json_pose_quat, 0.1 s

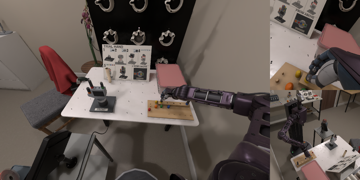R 515 -309 79, 12 32 -94, 93 -37 0, 11, tips 13 26 104, 20 49 105, 5 50 105, -8 34 54, -18 33 48. Base. Head -14 46. Camera 129 -22 612, 68 -16 -72, -24 -97 0
{"arm": {"position": [0.515, -0.309, 0.079], "rotation": [0.097, -0.815, -0.554, -0.142], "gripper": 0.011, "thumb": [0.013, 0.026, 0.104], "index": [0.020, 0.049, 0.105], "middle": [0.005, 0.050, 0.105], "ring": [-0.008, 0.034, 0.054], "little": [-0.018, 0.033, 0.048]}, "base": [0.000, 0.000, 0.000], "head": [-0.239, 0.800]}

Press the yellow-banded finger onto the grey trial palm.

{"arm": {"position": [0.514, -0.309, 0.088], "gripper": 0.000, "thumb": [0.014, 0.035, 0.102], "index": [0.019, 0.043, 0.103], "middle": [0.005, 0.044, 0.102], "ring": [-0.008, 0.034, 0.052], "little": [-0.017, 0.033, 0.046]}}
